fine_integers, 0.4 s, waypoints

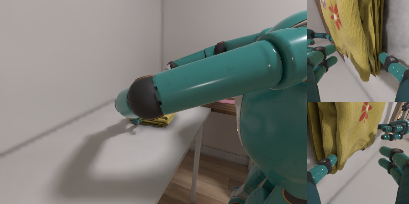R 577 -159 887, 10 85 -52, -26 53 81, 74, tips 0 -46 145, 12 45 147, -12 45 147. L 551 2 854, 19 -83 -52, 13 55 -83, 74, tips 0 46 145, 12 -45 147, -12 -45 147. Base. Camera 118 694 1229, 44 -82 -37, -88 -48 -1
57675,-15865,88650,-2631,25561,14007,7413,0,-4616,14532,1151,4514,14665,-1152,4499,14657,55125,206,85357,313,25548,-13953,7391,0,4625,14519,1151,-4481,14664,-1151,-4470,14660,0,0,0

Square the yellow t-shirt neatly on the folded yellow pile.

57644,-15121,87678,-2626,25557,14006,7445,0,-4638,14534,1151,4597,14664,-1151,4572,14656,55128,194,85350,311,25544,-13963,7311,0,4523,14617,1152,-4552,14663,-1152,-4430,14645,-15,0,0
